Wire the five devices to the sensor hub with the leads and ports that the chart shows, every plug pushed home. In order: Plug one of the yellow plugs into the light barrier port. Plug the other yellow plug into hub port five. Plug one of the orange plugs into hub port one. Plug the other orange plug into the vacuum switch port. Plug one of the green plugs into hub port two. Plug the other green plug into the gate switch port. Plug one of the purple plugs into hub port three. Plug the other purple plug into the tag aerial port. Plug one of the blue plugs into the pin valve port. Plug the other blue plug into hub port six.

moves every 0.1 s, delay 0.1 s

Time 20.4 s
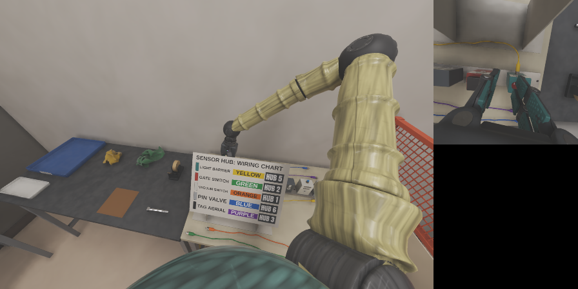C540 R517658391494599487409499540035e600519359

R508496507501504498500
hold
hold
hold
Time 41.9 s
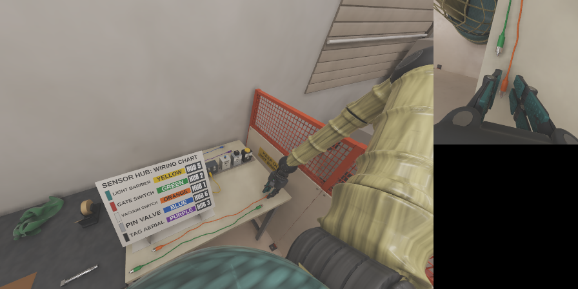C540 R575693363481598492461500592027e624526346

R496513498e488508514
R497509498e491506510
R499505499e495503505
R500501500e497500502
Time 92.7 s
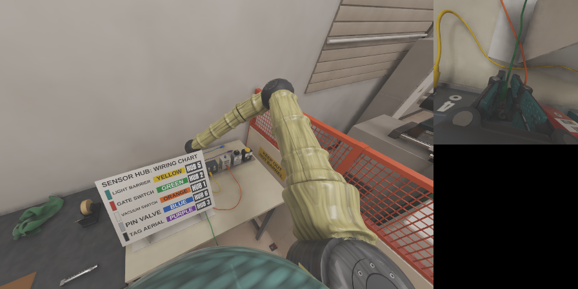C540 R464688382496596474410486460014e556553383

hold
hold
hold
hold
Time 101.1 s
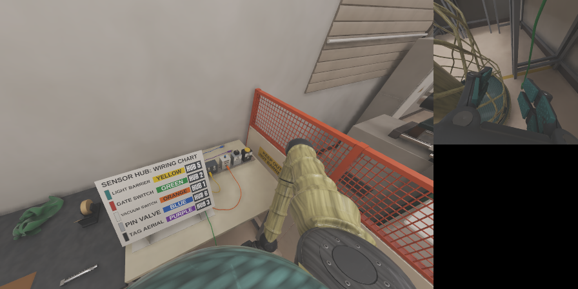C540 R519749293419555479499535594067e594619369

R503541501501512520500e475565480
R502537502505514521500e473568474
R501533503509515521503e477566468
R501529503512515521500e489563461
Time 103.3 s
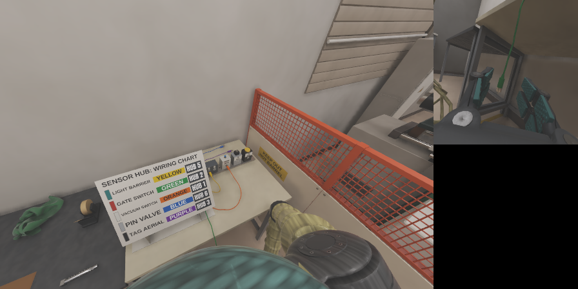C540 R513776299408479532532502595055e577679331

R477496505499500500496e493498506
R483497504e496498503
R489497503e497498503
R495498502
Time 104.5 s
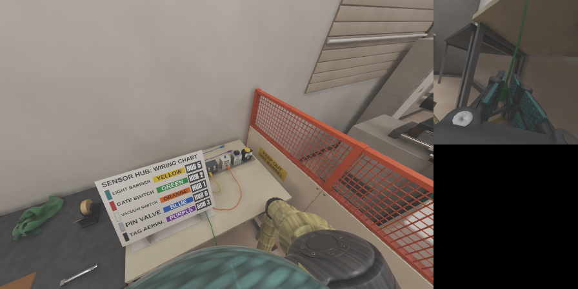C540 R503775302407479532532503595014e574678333

hold
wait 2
R509498499500502499500
R518495497500504497500
R523490493498501489500
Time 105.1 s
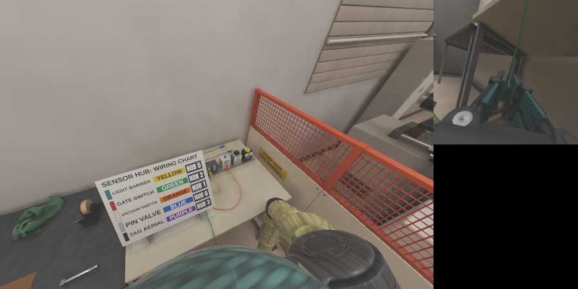C540 R505774302408479533533503594013e575678333

R520484489497496481500
R511482488498492476500
R501482489501489474500e514453540
R495482490503487474500e508453539
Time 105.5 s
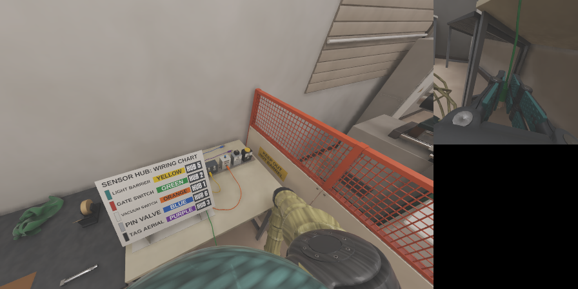C540 R512768297404508528528497596013e585661347

R493481489504487475500
R492480490504488476500
R492478491503488476500
R495473493501489476500
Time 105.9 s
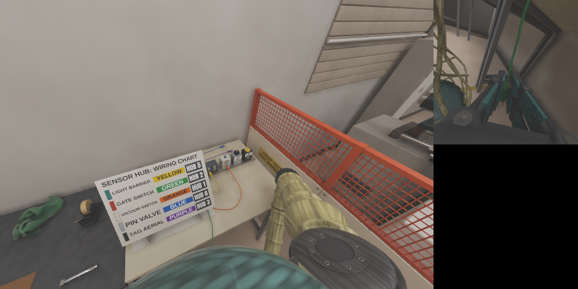C540 R510759293410542514508484598013e585642361

R499468494499490476500e493449529
R503464495495491478500e497445527
R506461497492493480500e500443524
R511459500488495481500e515439517
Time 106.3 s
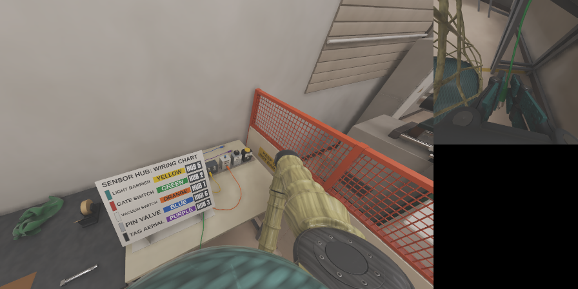C540 R510746290428569500490489599013e584620372

R515458503485496483500e528436509
R516459504482498485500e530437504
R516461505481499487500e523439502
R515463506482498489500e513440503
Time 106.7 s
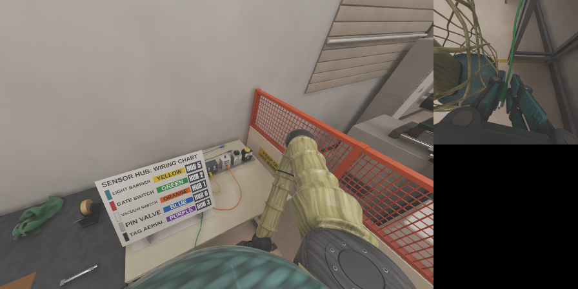C540 R517728291446582481486514598013e596594375

R513465509484497490500e498442505
R512466510485497490500
R511466514486495490500
R509465518488493490500
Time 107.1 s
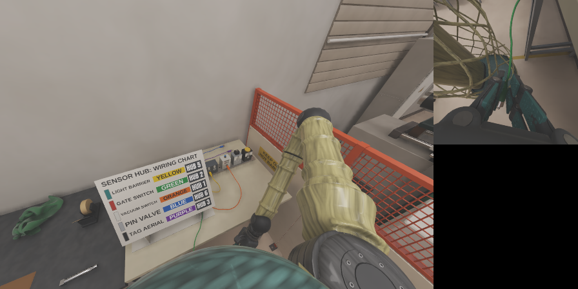C540 R523712295458582460486538591013e591567377

R508464523490491490500
R506463530492489491500
R503463536495486492500e436431497
R500466541499484494500e435436492
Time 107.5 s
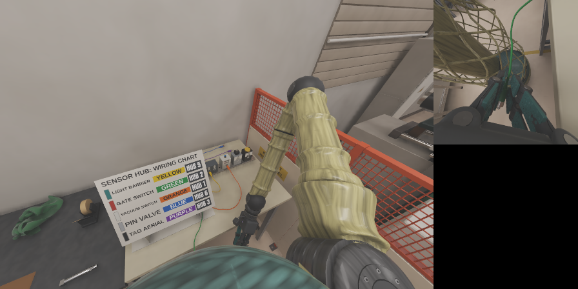C540 R527697306475579445480552583013e569538378

R497470544503483496500e443443487
R494474545506483498500e454451483
R492476546508483500500e463457481
R491478547509483502500e472463481
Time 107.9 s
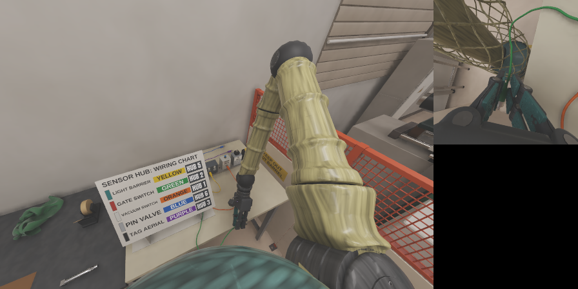C540 R526685324492583445462548579013e550517371

R489480547509482503500e480468483
R487482546510481505500
R486484545510480507500
R485486544510480508500
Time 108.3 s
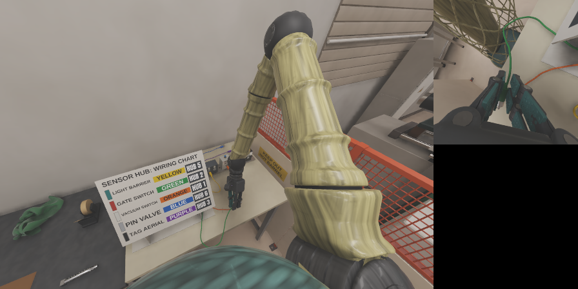C540 R521677344500590456439535571013e544506365

R484488543510479509500
R483490541510478510500e512493495
R483491540510478511500
R483493539510477511500
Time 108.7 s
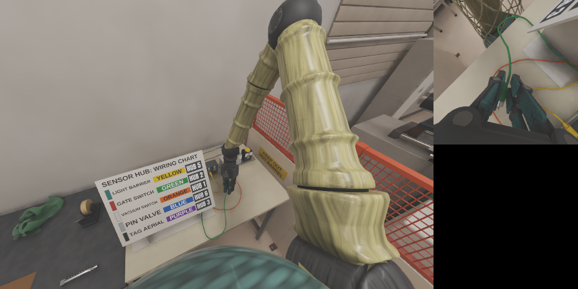C540 R514672363499595469415515550013e549502362

R484494535509478509500
R484495530507481508500
R487496524506485506500
R491498517504490505500
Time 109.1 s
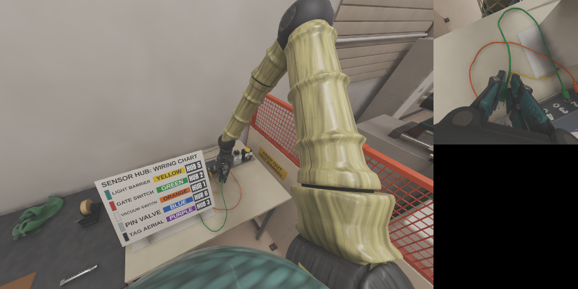C540 R508670377494598479403499523013e554504363

R495499510503493503500
hold
hold
R499499499
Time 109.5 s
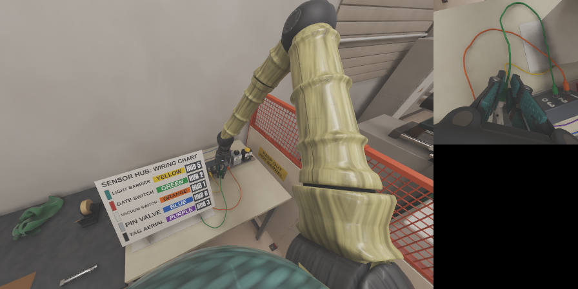C540 R506669381492598482401495514013e555504363

hold
hold
R491500500500496500500e498504503
R481501500500491500500
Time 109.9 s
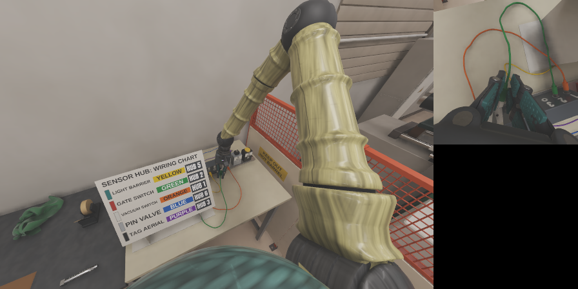C540 R505669381492598482401495514013e555505364

R470501499500486500500
R461501498500482500500
R456501497500482500500
R455503495500483500500
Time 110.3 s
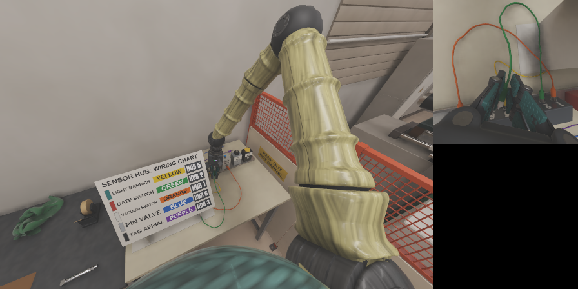C540 R492670381497598481400495491013e544508366

R455503493500485500500e467510504
R454503491500487500500e466510503
R455504489501490500500e465509501
R455504487501492500500e463509498
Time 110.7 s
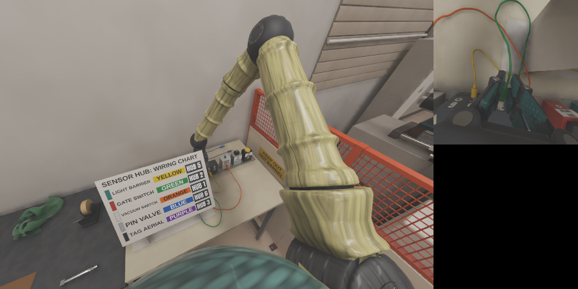C540 R472672378501598481405496471013e528513367

R456505485500494500500
R456505485500496500500
R457507483500497500500
R457509482501497499500e460511493
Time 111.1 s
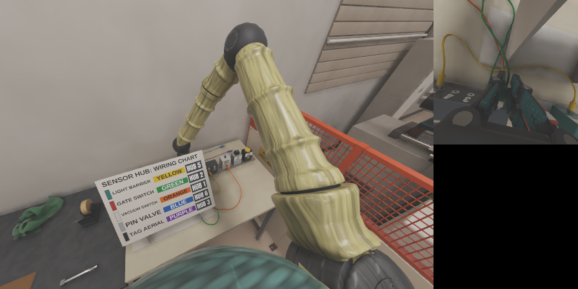C540 R453674372504598481407497463013e511516365

R459512481501498499500
R463515481501499498500
R473520484
R482524488
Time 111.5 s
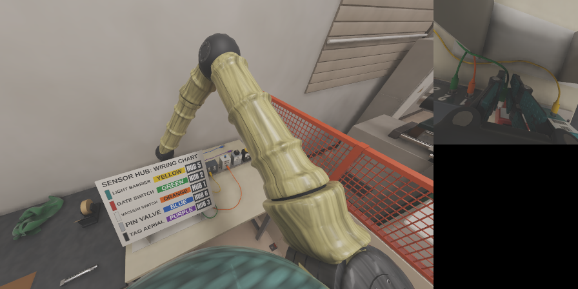C540 R437680364507598482408500460013e494522362

R492521493
R498515496
R500507498501500500500
hold
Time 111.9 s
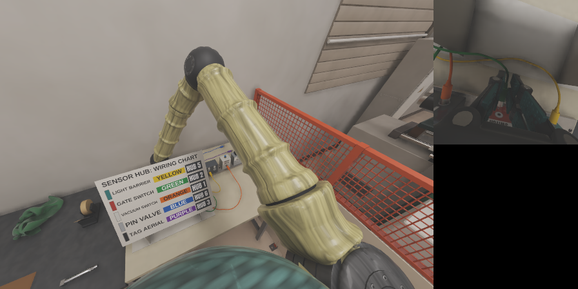C540 R434688362507598483408500460013e489527362

hold
R500500500
hold
R498500501
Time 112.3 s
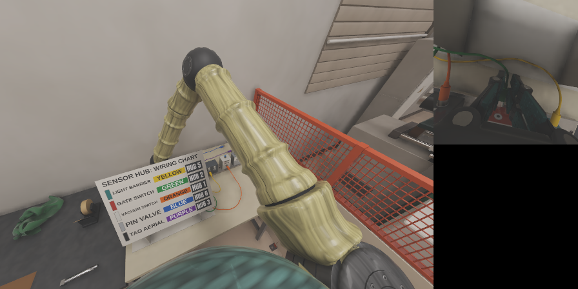C540 R433688362507598483408500460013e489527361

R496499502
R495499503
R495500503
R496500504
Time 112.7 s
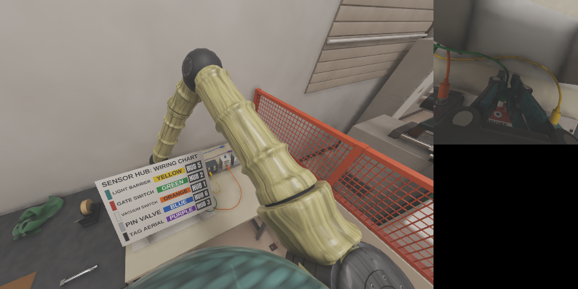C540 R432688363508598483408500460013e488528362

R497500504
R497500505
R497500505e504505505
R498500505e505504505
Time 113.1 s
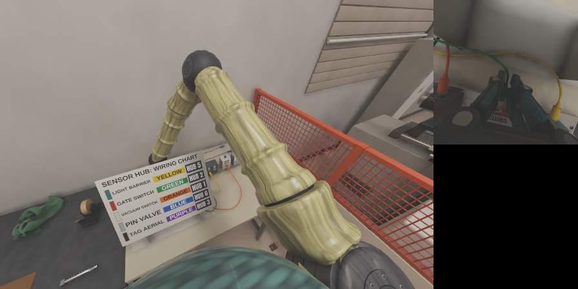C540 R431688365508598483408500460013e489529363

R497500505e502502502
R497500506e501502501
R496500507e501502501
R496500509e501502501
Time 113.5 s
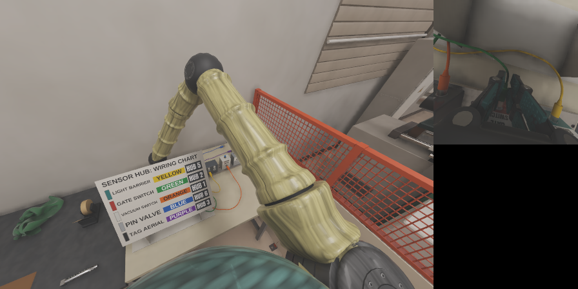C540 R430688366508598483408500460013e490531364

R495500510
hold
hold
R499500500500500500500
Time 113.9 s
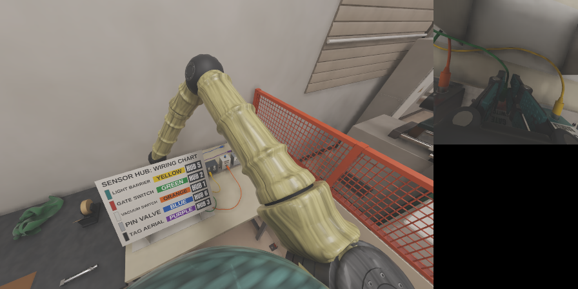C540 R429688367508598482408501460013e489531364

hold
hold
hold
R500500499
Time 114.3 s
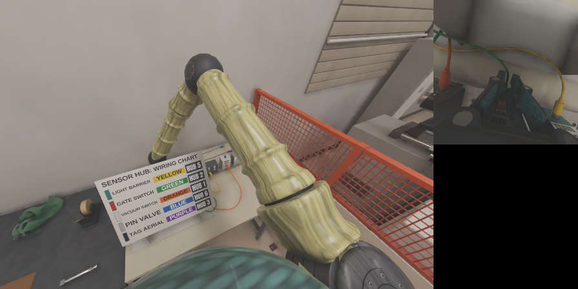C540 R430688367508598482408501460013e489531364

hold
hold
hold
R500500500500500500500
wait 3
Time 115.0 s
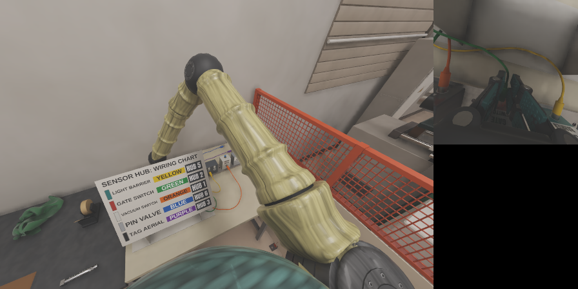C540 R430688367508598483408501460013e490530363

R500500499500500500513
hold
hold
hold
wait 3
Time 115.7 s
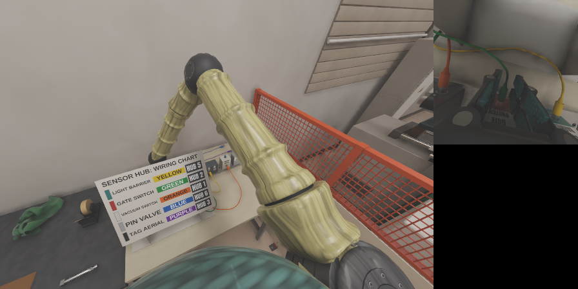C540 R430688367508598483408501460027e489530363

R499493501
R499483502500500501500
R499468501501498501500
R498454498501494500503
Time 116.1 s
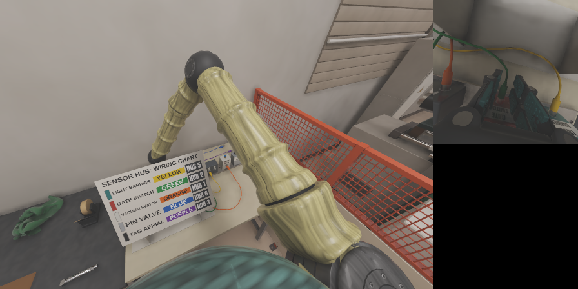C540 R430683367507598483408500460027e492525362

R493446499501489500500e516467490
R488448503501484500500e517474494
R482458511500478500500e510488498
R475472519500473500503e500503502
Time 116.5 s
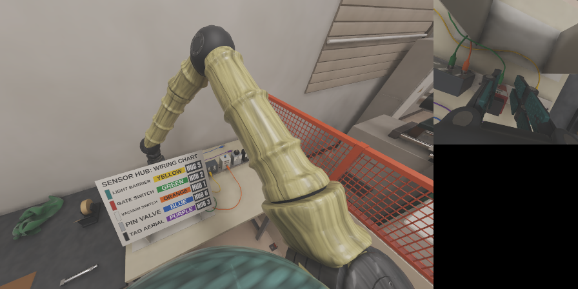C540 R426662369510599487418500443030e497514359

R470486522500470499500e492517506
R467494524500469499500e486524507
R467500525499470499500
R467503526500470499500
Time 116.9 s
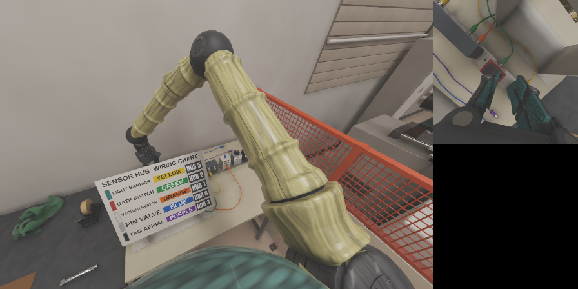C540 R413656378515598491450500414033e493523361

R468506526500470500500
R467509526500470500503
R468515527501471499500
R467521526501471500500e475541500
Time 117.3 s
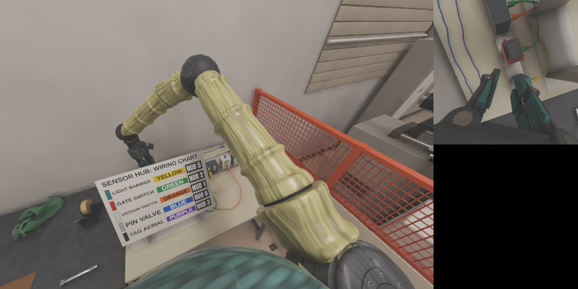C540 R399658390519598497492499400035e482537362

R470529525501474500500e477545500
R473537524501477500500e475548497
R477538520502481501500e479545497
R482536516502486501500
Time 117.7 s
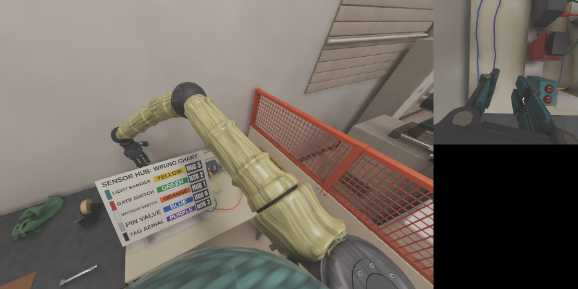C540 R387671401519598504528498404036e473557361

R487528511501491501500
R492521507501494501500
R496512504501496501500
R498505501
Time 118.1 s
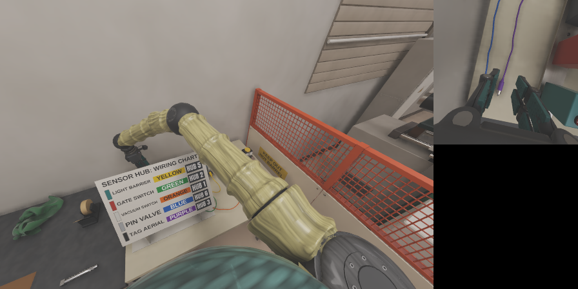C540 R382682405518598507540499408036e469567360

hold
hold
R500501500501500500495
R498508499500501500500
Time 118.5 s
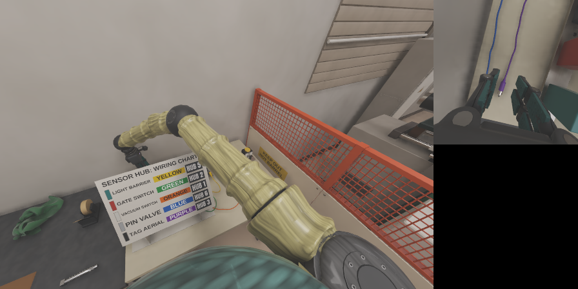C540 R382682405517598508541500409036e469567360

R496516497500503500493
R497523497500503500500
R499524498500502500500
R501523499
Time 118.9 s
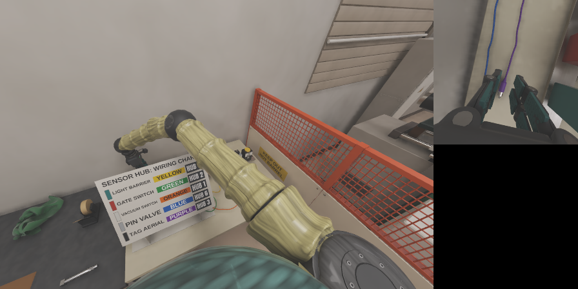C540 R381690405518598507538500407027e466574358

R502518501
R503514501
R502509501
R501505500
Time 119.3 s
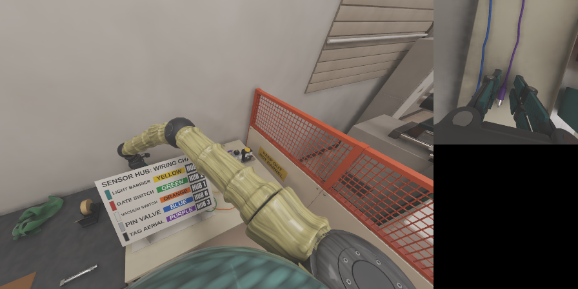C540 R382697405518598507537500407027e466579358

hold
hold
R500500500500500500473
hold
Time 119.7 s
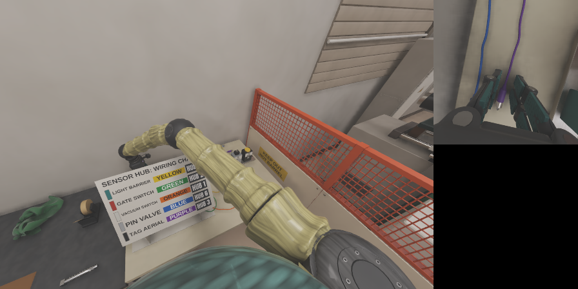C540 R382698405518598507537500407027e465579358

hold
hold
hold
hold
R501488500500501500500e503491503
